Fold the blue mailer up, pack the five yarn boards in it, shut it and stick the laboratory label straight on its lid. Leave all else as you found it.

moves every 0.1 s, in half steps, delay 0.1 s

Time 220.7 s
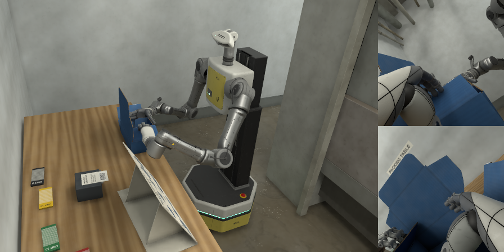C530 R440728658512510401402486486104t507473626i525631623m507631623r493629620e513765769 L453727614472568567527573437070t512492634i525406635m506405635r489406632e552734580

L495504511480500491500i500500501
L496504514478500490500
L496504514478500490500
L497502512478500490500
L495504511478500490500m500500501
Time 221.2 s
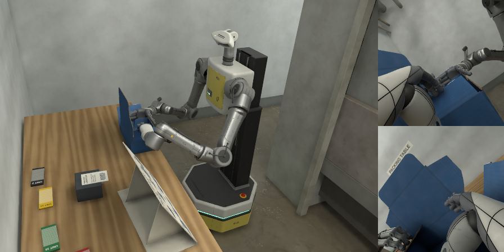C530 R440728658512510401402486486104t507473626i525631623m507631623r493629620e513765769 L453729615477581555532559426069t512492634i525406636m507408635r489406632e550729577

L495506511477500492500
L497508512477500492500m499499501
L498508510478500490500
L496508509478500490500
L496510509480500491500m500499500
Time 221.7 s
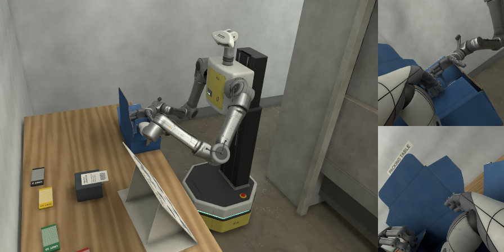C530 R441728658512510401402486486104t507473626i525631623m507632623r493629620e513765769 L452731617485591538537541416069t512492634i525406636m506407636r489406632e547724574

L497510507482500492500
L499508506486500493500
L499506506491500496500
L500504504495500497500
hold
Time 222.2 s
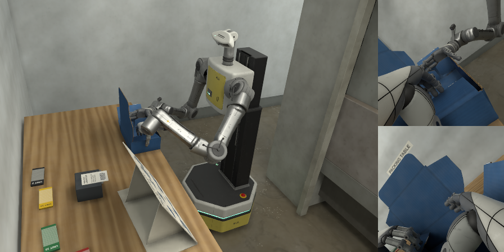C530 R440728658512510401402486486104t507473626i525631623m507632623r493629620e513765768 L452733618491596525539527412070t512492634i525406636m506406635r489406632e543720573

hold
L503502499496500498500t500497501r500501500
L504504497491500496500t501494501i500504500r500505500
L506506496486500496500i500507500
L506506496486500496500i500499500m500500499r500505500
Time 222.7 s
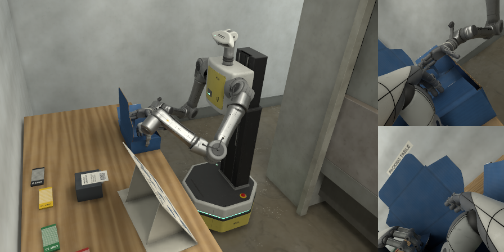C530 R440728658512510401402486486104t507472626i525631623m507632623r493629620e513765769 L452734617492597521539523411068t512489634i525406636m506405636r489408632e543719573

L503506499486500493500t500499500i500499500m500501500r500501500
L499506502484500492500t500495499i500502500m500501500
L499508506482500492500t500495499m500502500
L499508506484500492500t500495500i500505500m500503500r500501500
L499504506489500495500t500495500i500505500m500504500r500503500
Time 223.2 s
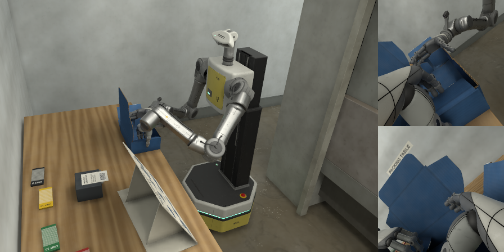C530 R440728658512510401402486486104t507472625i525631623m507632623r493629620e513765768 L453736616498600508540508409060t513484634i525408636m506406635r489411632e540716572

Lt500495500i500505500m500504500
Lt500495500i500505500r500503500
Lt500493499i500505500m500503500
Lt500491499i500505500m500503500r500502500
L501500498t500489498i500506499m500504499r500502500
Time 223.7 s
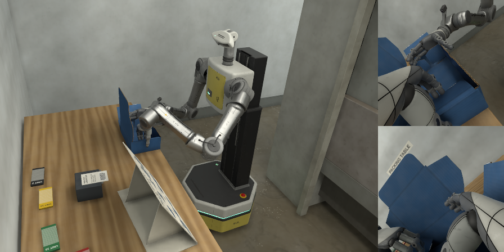C530 R440728658512510401402486486104t507472625i525631623m507632623r493629620e513765768 L453737616500600503540503409055t513483634i525412636m506410635r489415632e539715572

L503502495496500498500t500488498i500507499m500504499r500503500
L503504493495498497500t500487498i500507499m500505499
L503504493495498497500t500488498i499508499m500505500r500503500
L504506495493500497500t499488498i499509499m500505500r500503500
L503508499491500496500t499489498i499509499m500505500r500503500
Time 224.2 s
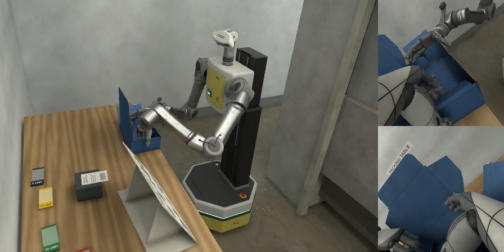C530 R440728658512510401402486487104t507472625i525631623m507632623r493631619e513765768 L453737615501600501541500409040t515474633i525418635m506416634r489419632e539714572

L501508503t499489498i500510499m500505499r500503500
Lt499488497i500510498m500505499r500503500
Lt499485496i500509498m500505499r500503500
Lt499484496i499509499m500504500r500503500
Lt499483496i499508499m500504500r500503500
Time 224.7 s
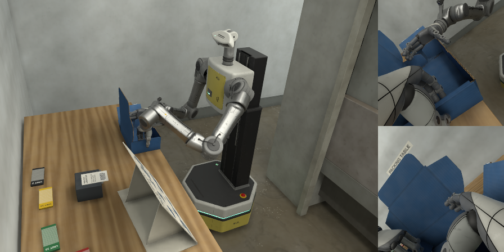C530 R440728658512510401402486486104t507472625i525631623m507632623r493631619e513765768 L454739614503600496541495409030t515470633i525424634m506423634r489423632e538713572

Lt498484496i499509499
Rt501506502i500488508m499487509r496485511 Lt498484495i499511497m500504499r500503500
Rt501510503i500488509r496481514 Lt497488497i500509498m500504500r500504500
Rt501507503i500494504m499494504r496488508 Lt496494499i500506499m500502500
Ri500499500m499497501 Lt495498500i500503500m500500501
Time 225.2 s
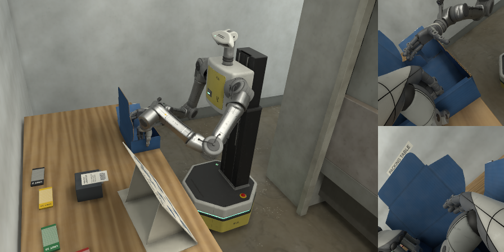C530 R440728658512510401402485487104t507476626i525622629m507622630r493623626e513765769 L454739614503600497541495409019t516463632i525428635m506427634r489428632e538714572

Rt500503500i500498501m500498501r495495503 Lt496500500i500501500m500499500
Rt499491495i500510493m500510492r495514491 Lt496501500i500500499m500498500
Lt497500500i500501500m500501500
Lt498500500m500501500
Rt500497498i500501499m500501500r497502499 Lt497493499i500504500m500502500r500502499
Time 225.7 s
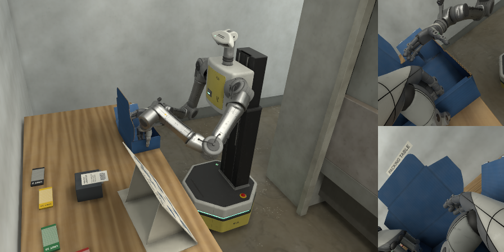C530 R440728658512510401402486487104t507476627i525628625m507628625r492628622e514765768 L453739614503600497541496409023t516467633i525427635m506427635r489430632e538714572

Rt499495497i500501499m500501500r496503498 L501502498t499482495i499510498m500505499r500504499
R501498503500500500500r495503497 L502498501t500471489i498517495m500508498r500505498
Rr495504497 L501498503t500472488i498517494m500507497
R499500502r495504498 Lt499472488i498518494m500508497r500504499
Lt499473488
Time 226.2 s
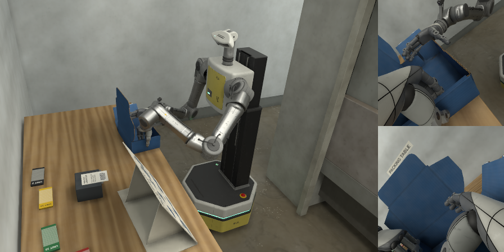C530 R440728658512510401402485486104t507473626i525631622m507631623r489631619e513765769 L454739614503600497541496409017t516463633i525429635m506430634r489432631e538714572

Lt499473488
Lt499472487i498519494m500509497r500504499
Lt498472487
Lt498472487
Lt498472487i498518494r500504499
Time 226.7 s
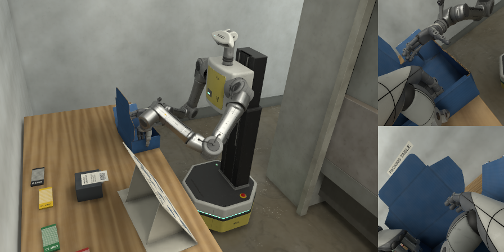C530 R440728658512510401402485486104t507474626i525631622m507631623r489632619e513765769 L453739614503600497541496409016t517462633i525430635m507431634r489433631e538714572

Lt497472487r500504499
Lt497473488m499506498
Rr496500500 Lt496473488
Lt496472487i498517494m500507497
Lt496471487r500503499
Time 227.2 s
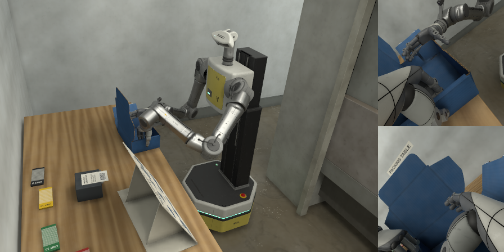C530 R440728658512510401402485486104t507474626i525631622m507631623r489633618e513765769 L453739614503600497541496409012t517461633i525432635m506433634r489435631e538714572

Lt495472487m500507498
Rr497500501 Lt495472487r500503499
Lt495473487
Lt494472488i498516495
Rr498499500 Lt494473488
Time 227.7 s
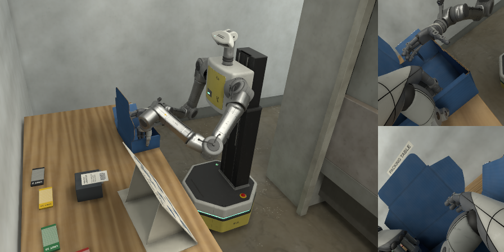C530 R440728658512510401402485487104t507474626i525631622m507631623r488633619e513765769 L454739614503600497541496409009t517459632i525434634m507435634r489436630e538714572

Rr498499500 Lt493473488m500506498
R502500501 Lt493474488i498516494m500507498r500503499
Rr499499500 Lt492476489i498516494
Lt491476489
Rr500500501 Lt491475488
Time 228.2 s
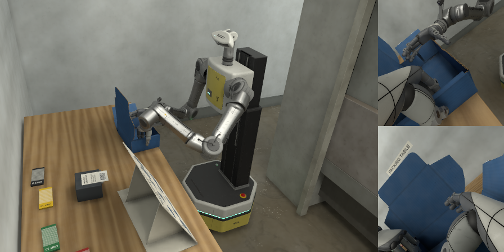C530 R440728658512510401402486487104t507473625i525631622m507631623r487632619e514765768 L453739614503600497541496409004t518456632i525436635m507436634r489437630e538714572

Lt491475488m499507497
Lt491475488
Lt491475488
Rr500500499 Lt491475488
Rr501500499 Lt491475488
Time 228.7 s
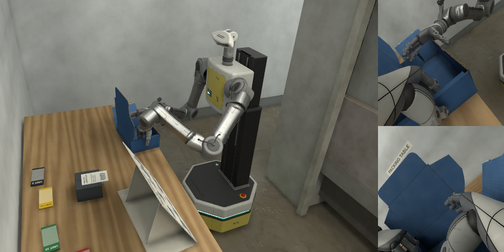C530 R440728658512510401402486487104t507474626i525631622m507631623r488632620e514765768 L453739614503600497541496409004t518456632i525436635m506437634r489438630e538714572

L502500501t491475488
Lt491475488
L502502501t491475488
L502504501t491475488
L502506501t491475488
L502508501t491475488
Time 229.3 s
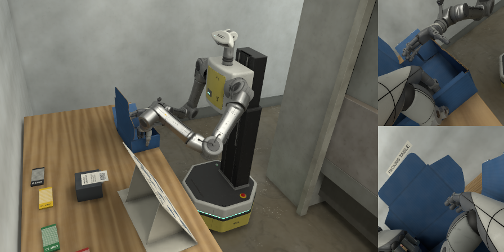C530 R440728658512510401402486487104t507474626i525631622m507631623r489632619e514765768 L453739614503600497541496409004t518456632i525436635m506437634r489438630e539714572

L502510501t491475488
Lt491475488r500502500
L502510501t491475488
Lt491475488
Lt491475488r500503499
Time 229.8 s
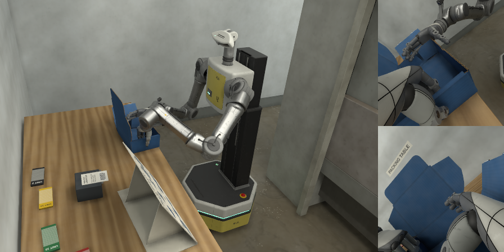C530 R440728658512510401402486487104t507474626i525631622m507631623r489632619e514765768 L453739614503600497541496409004t518456632i525436635m506437633r489438630e539714572

Lt491475488
L502512501t491475488
Lt491475488
L502514501t491475488
L502516501t491475488
L502518501t491475488
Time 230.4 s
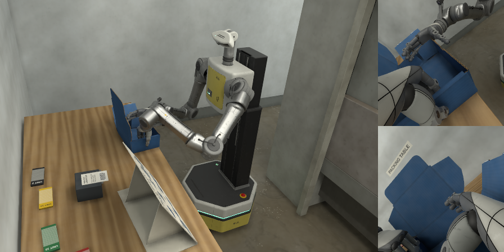C530 R440728658512510401402486487104t507474626i525631622m507631623r489632619e514765768 L453739614503600497541496409004t518456632i525436634m506437633r489438630e539714572

L503520499t503472487i498517493r500502500
L503522499t503472487
L502524501t503472487
L504526502t503473487r500503499
Lt503472487
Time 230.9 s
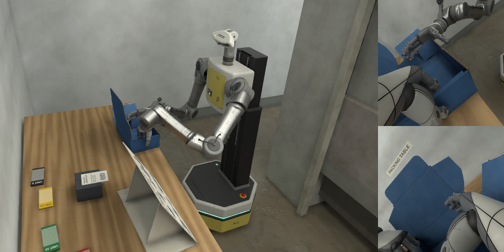C530 R440728658512510401402486487104t507474626i525631622m507631623r489632619e514765768 L453740614502600497541496409003t518456632i525436634m506437633r489438630e539714572

Lt503472487
Lt503472487
Lt503472487
R500496500t500499500i500498502m500497502r500498502 Lt503472487
R498484499503496504500t501504500i500495504m500494504r500495504 L502522501t503472487
R498472499506492507500t501508502i500491506m500491506r500492506 L502518501t503472487
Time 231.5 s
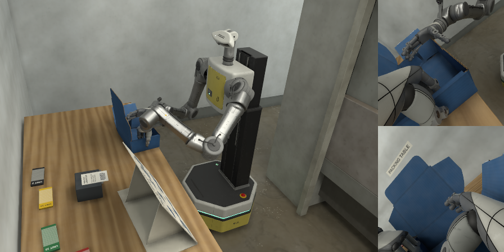C530 R440727658512510401402486486104t507473626i525630623m507630624r489631620e513765768 L453740614502600497541496409003t518457632i525437634m506437633r489439630e539714572

R497458501508486511500t501510503i500490507m500490507r500490507 L502516501t503472487
R496452505510484511500t501505502i500489507m500489507r500489507 L502514501t503472487
R495452506511484514500t500502500i500489506m500489505r500489506 L502510501t503472487
R495460506511484514500t500503501i500489504m500489503r500489504 Lt503472487
R492462507510484516500t501507504i500489502m500489501r500489502 L502508501t503472487
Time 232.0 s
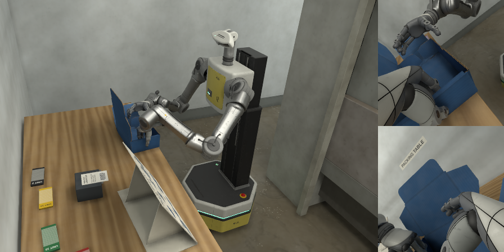C530 R440717659523520405406478473104t508482629i525614634m507613634r489615630e496758776 L453740614503600497541496409003t518457632i525437634m506437633r489438630e538714572

R489466510512486517500t501508504i500492501m500490501r500490500 Lt503472487
R484468515512486517500t501509503i500492500m500490500r500490500 Lt503472487
R483470517509486518500t501509501i500491500m500490500r500490500 Lt503472487
R481472518509486518500t501508501i500494500m500495500r500494500 Lt503472487
R478474518511486518500t501508500i500494500m500496500r500495500 Lt503472487
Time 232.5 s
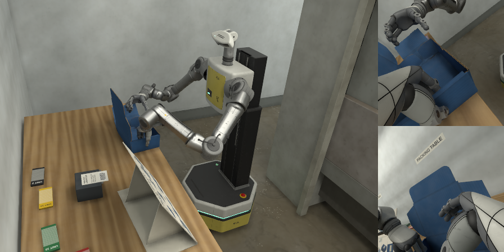C530 R437710661530532410414468460088t509494634i525600635m507598635r489599631e476742789 L453740614503600497541496409004t518457632i525437634m506437633r489438630e539714572

R475476521512488517500t501509500 L502510501t503472487
R476480524512488517500t500501500i500499500m500499500 Lt503472487
R477484525510486516500t500509501i500494500m500496500 Lt503472487
R477486525509486518500t500502500i500499500m500499500 Lt503472486
R478490523509486519500t501503500 Lt503472486
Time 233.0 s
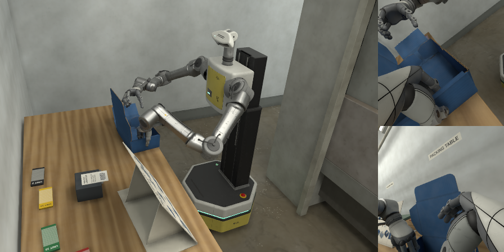C530 R430705668535547419427460445069t511506634i525592635m507592635r489594631e462716801 L453740614503600497541496409003t518457632i525437634m506437633r489438630e539714572

R483494523509486519500t500501499i500501500 Lt503472486
R483496523505490518500i500501500m500501500 Lt503472487
R481496522503492517500t500501500e494462508 Lt503472487
R485496524502490519500e511534501 Lt503472486
R492496527504486520500e512550497 Lt503472486
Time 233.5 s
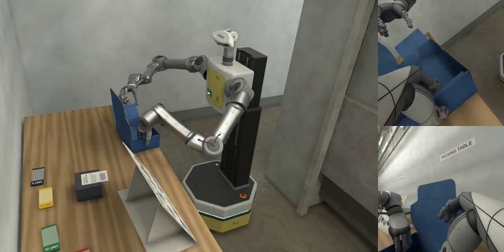C530 R425704673534555424438452438069t512508634i525593635m507593635r489594631e455690809 L453740614503600497541496409003t518457632i525437634m506437633r489438630e539714572

R487496527503486521500e509536495 Lt503472486
R485496526503486521500 Lt503472487
R484496525501486521500 Lt503472486
R483496527501486521500 Lt503472486
R483496527501486521500 Lt503472486
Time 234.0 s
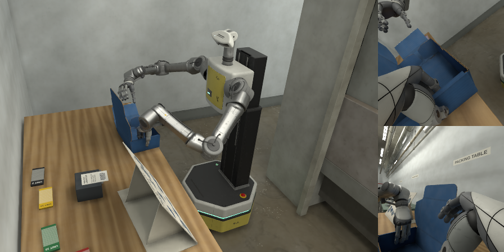C530 R421704682531564430458443429069t512508634i525593635m507594635r489594631e458700809 L453740614503600497541496409003t518457632i525437634m506437633r489438630e539714572

R483496527503486521500 Lt503472486
R483498527502486519500 Lt503472486
R483500527502486519500 Lt503472486
R481502526498486519500 Lt503472486
R478506527494484517500 Lt503472487
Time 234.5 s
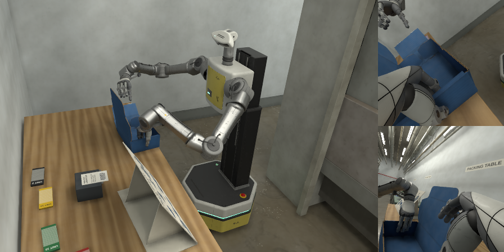C530 R416704689528570434478438425069t512508634i525593635m507594635r489594631e459704807 L453740614503600497541496409003t518457632i525437634m506437633r489438630e539714572

R476512533491484514500 Lt503472486
R473518534491484514500 Lt503472486
R475524535491482514500 Lt503472486
R476528533491482514500 Lt503472486
R478530527491482514500e489514471 Lt503472486
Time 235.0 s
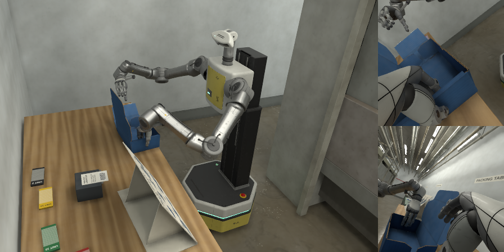C530 R409708698528568432499430429069t512508634i525593635m507594635r489594631e459711801 L453740614503600497541496409003t518457632i525437634m506437633r489438630e539714572

R478532523491484514500e487510467 Lt503472486
R481536518491484514500e485512462 Lt503472486
R484542510492482512500e484512455 Lt503472486
R488552503491480509500e483514448 Lt503472486
R489560499490480507500e481512441 Lt503472486
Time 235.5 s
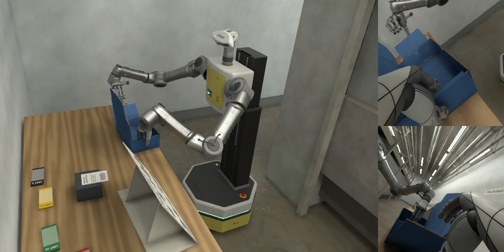C530 R404718703531565431518425437069t512508634i525593635m507594635r489594631e456715793 L453740614503600497541496409003t518457632i525437634m506437633r489438630e539714572

R494562495491482505500e482510443 Lt503472486
R498556490494484504500 Lt503472486
R501542487496488503500 Lt503472486
R507528486499492502500 Lt503472486
R507516490 Lt503472486
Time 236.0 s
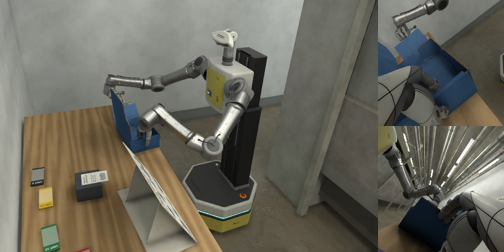C530 R403732702538561431529421446069t512508634i525593635m507594635r489594631e453718780 L453740614503600497541496409003t518457632i525437634m506437633r489438630e539714572

Lt503472486
R501500498500500500500 Lt503472486
Lt503472486
Lt503472486
Lt503472486
Lt503472486
Lt503472486
Lt503472486
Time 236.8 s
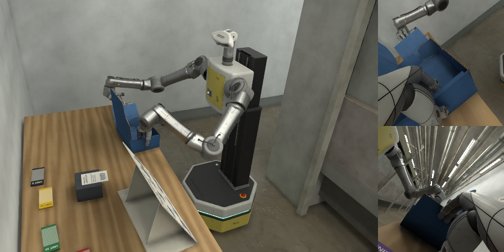C530 R403733701539561431529421446069t512508634i525593635m507594635r489594631e452719779 L453740614503600497541496409003t518457632i525437634m506437633r489438630e539714572

Lt503472486
Lt503472486
Lt503472486
Lt503472486
R504498497 Lt503472486
R507494494 Lt503472486
R511488490 Lt503472486
R513484486 Lt503472486
R515482483 Lt503472486
R514480480 Lt503472486
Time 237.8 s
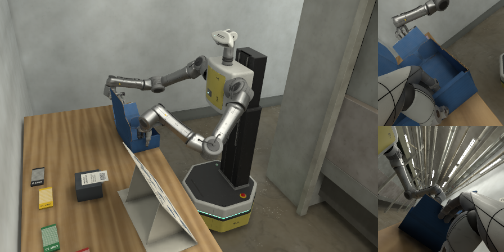C530 R405731698539561431530421446069t512508634i525593635m507594635r489594631e453720779 L453740614503600497541496409003t518457632i525437634m506437633r489438630e539714572

R514480480 Lt503472486
R516480481 Lt503472486
R515480483 Lt503472486
R514480480 Lt503472486
R515482478 Lt503472486
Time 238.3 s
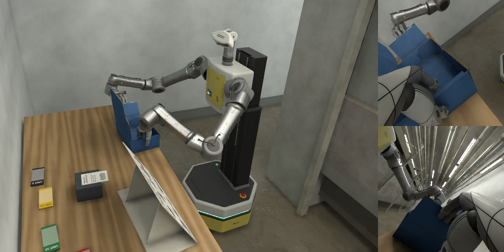C530 R409726693539562431530421446069t512508634i525593635m507594635r489594631e454721780 L453740614503600497541496409003t518457632i525437634m506437633r489438630e539714572

R515486478 Lt503472486
R515488478 Lt503472486
R514488480 Lt503472486
R513490482 Lt503472486
R509492486 Lt503472486
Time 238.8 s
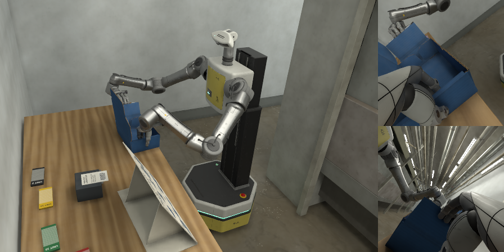C530 R412723688539562431530421446069t512508634i525593635m507594635r489594631e454721779 L453740614503600497541496409003t518457632i525437634m506437633r489438630e539714572

R507494490 Lt503472486
Re496494498 Lt503472486
Lt503472486
Lt503472486
Lt503472486
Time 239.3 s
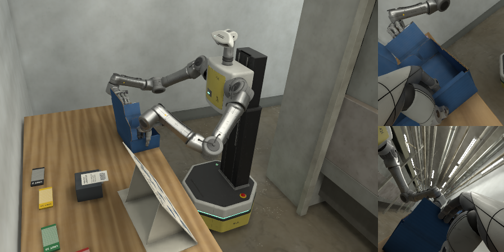C530 R413722686539561431530421446069t512508634i525593635m507594635r489594631e454721779 L453740614503600497541496409003t518457632i525437634m506437633r489438630e539714572

R502498496 Lt503472486
R507496490 Lt503472486
R510494483 Lt503472486
R515492478 Lt503472486
R517492473499500502500 Lt503472486
R518492471 Lt503472486
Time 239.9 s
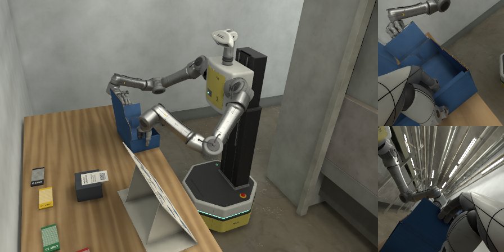C530 R415721682539561431530421446069t512508634i525593635m507594635r489594631e454722778 L453740614503600497541496409003t518457632i525437634m506437633r489438630e539714572

R518494471i500501500 Lt503472486
R518498471 Lt503472486
R518502471 Lt503472486
R518504471 Lt503471486
R517504473i501501500 Lt503472486
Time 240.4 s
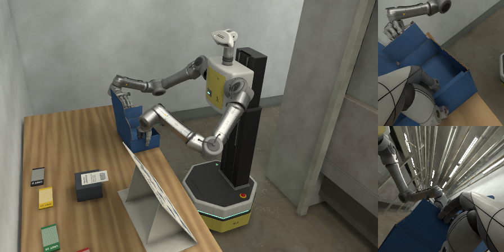C530 R419721675538561431530421446069t512508634i525593635m507594635r489594631e454724775 L453740614503600497541496409003t518457632i525437634m506437633r489438630e539714572

R519510474502500501500 Lt503472486
R517516473504500502500i501502501e498502490 Lt503471486
R515522476507500503500 Lt503471486
R512524479508500506500 Lt503471486
R511520485508502506500i499499500 Lt503472486
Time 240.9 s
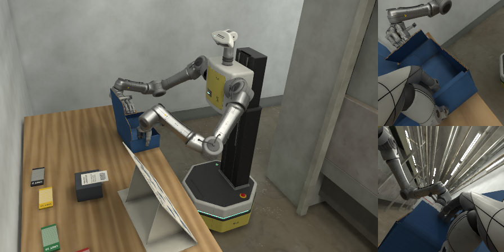C530 R423725668537564433531423444071t512508634i526595636m507595635r489594631e455725773 L453740614503600497541496409003t518457632i525437634m506437633r489438630e539714572

R510516489510502507500i499499499 Lt503472486
R505510494511500505500m500498501 Lt503472486
R505506494511500505500 Lt503471486
R504504495512500508500m500497501 Lt503471486
R504502495512500508500 Lt503471486
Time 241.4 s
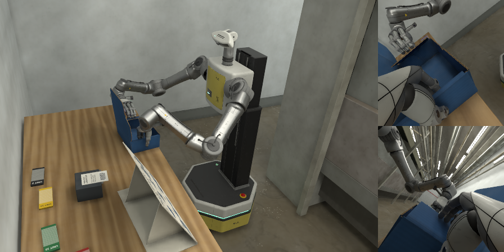C530 R424728666534571438534429438070t512508634i525594635m507595636r489594631e454724772 L453740614503600497541496409003t518457632i525437634m506437633r489438630e539714572

R504502495511500505500m500498500 Lt503471486
R503500495510500507500 Lt503472486
R503500495512500508500 Lt503471486
R504502495513500506500 Lt503471486
R504502495511500505500m500499499 Lt503471486
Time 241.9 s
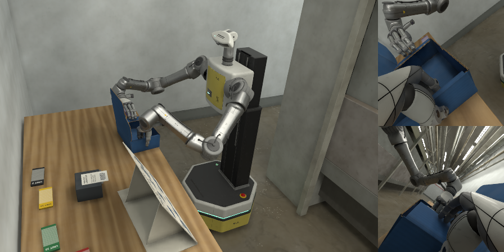C530 R425729665529579446538439431069t512508634i525594635m507593636r489594631e452720773 L453740614503600497541496409003t518457632i525437634m506437633r489438630e539714572

R504502495510500507500 Lt503471486
R504504495510500507500m500501500 Lt503471486
R504504495510500507500 Lt503471486
R503506495512500508500 Lt503471486
R503506495513500506500 Lt503471486
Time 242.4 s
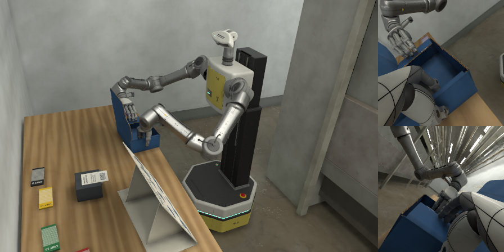C530 R425730664525585454541448425069t512508634i525594635m507593635r489594631e450717773 L453740614503600497541496409003t518457632i525437634m506437633r489438630e539714572

R503506495511500505500m500501500 Lt503471486
R504506495511500505500 Lt503471486
R504506495512500508500 Lt503471486
R505506494510500507500m500500501 Lt503471486
R503506495508500506500 Lt503471486
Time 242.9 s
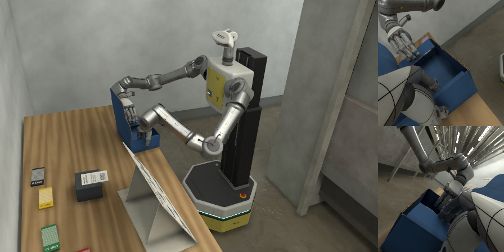C530 R426732663520591463544458421070t512508634i525594635m507594635r489594631e448714771 L453740614503600497541496409003t518457632i525437634m506437633r489438630e539714572

R502508496509500504500t500501500 Lt503471486
R502506496507500503500 Lt503471486
Rt500502500 Lt503471486
R503500499502500501500m499499500 Lt503471486
Lt503471486
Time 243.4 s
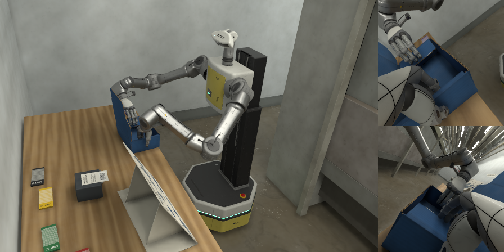C530 R426733663517593468545464418071t511507634i525594635m507594636r489594631e446712770 L453740614503600497541496409003t518457632i525437634m506437633r489438630e539714572

Lt503471486
Rm500499500 Lt503471486
R500502500503500504500t500501500i500496500r500497500 Lt503471486
R498506504512500508500i500493500r500494500 Lt503471486
R499510506517500510500i500490500r500491500 Lt503471486
R498510508521500512500t500508500i500496500m500497499r500497500 Lt503471486
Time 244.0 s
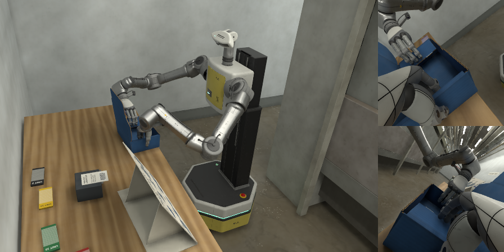C530 R426734663515595472546468417069t512508634i525592635m506594636r489591631e446711770 L453740614503600497541496409003t518457632i525437634m506437633r489438630e539714572

R497508507521500512500t500508500e485470489 Lt503471486
R497506505517500510500t500508500i500496500m500497500r500499500 Lt503471486
R499504502515500509500t500505500i500494500m500496500r500497500 Lt503471486
R501506503514500507500t500504500i500493500r500496500 Lt503471486
R501504503514500509500t500504500i500493500m500496500r500496500 Lt503471486
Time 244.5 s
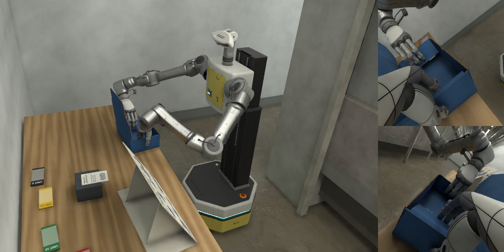C530 R425736665506599488548486413057t513517634i525590635m506591635r489586631e443705768 L453740614503600497541496409003t518457632i525437634m506437633r489438630e539714572

R501504503514500509500t500504500i499493500m500496500r500496500 Lt503471486
R501502503512500508500t500504500i499493500m500496500r500496500 Lt503471486
Rt500504499i500493499m500496500r500496500 Lt503471486
Rt500504499i500493499m500496500r500496500 Lt503471486
Rt500503499i500493499m500496499r500496500 Lt503471486
